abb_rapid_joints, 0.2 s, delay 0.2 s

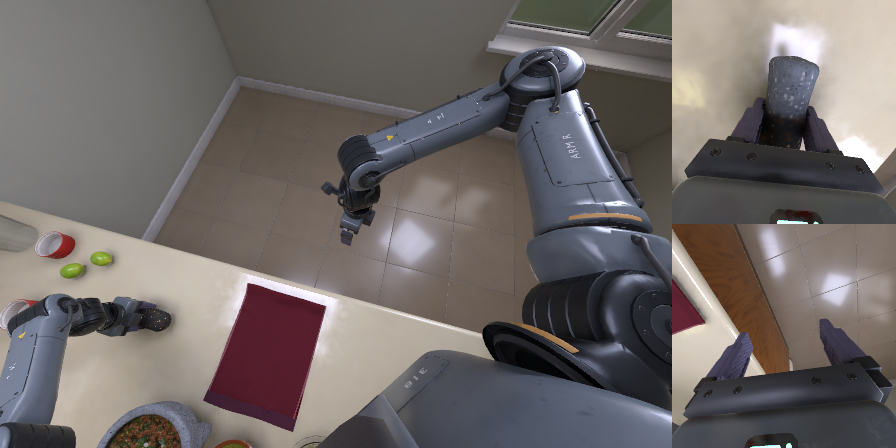R joints 89 47 -110 120 -72 -11 -49, 378 -221 183, 0 0 -100, 50 -87 0, 94. L joints 62 35 -89 35 -60 -2 -52, 568 451 21, 5 3 -100, 62 -79 1, 54. Torso joints 727. Base. Camera 205 -33 840, 29 -21 -93, -59 -81 0
T_ROB_R: MoveAbsJ [89.2,47.4,-110.5,120.1,-71.8,-10.8,-48.7], vmax, fine, tool0;
T_ROB_R: g_MoveTo 94.0;
T_ROB_L: MoveAbsJ [62.2,34.8,-89.1,34.8,-59.8,-2.5,-52.3], vmax, fine, tool0;
T_ROB_L: g_MoveTo 53.7;
Set_torso [727.5];
Set_base [0.0,0.0,0.0];

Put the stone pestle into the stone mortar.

T_ROB_R: MoveAbsJ [90.2,39.0,-113.5,126.9,-70.9,-13.8,-34.4], vmax, fine, tool0;
T_ROB_R: g_MoveTo 83.0;
T_ROB_L: MoveAbsJ [64.6,39.3,-87.6,43.3,-63.7,-5.5,-49.2], vmax, fine, tool0;
T_ROB_L: g_MoveTo 44.0;
Set_torso [728.4];
Set_base [-0.2,0.1,0.0];
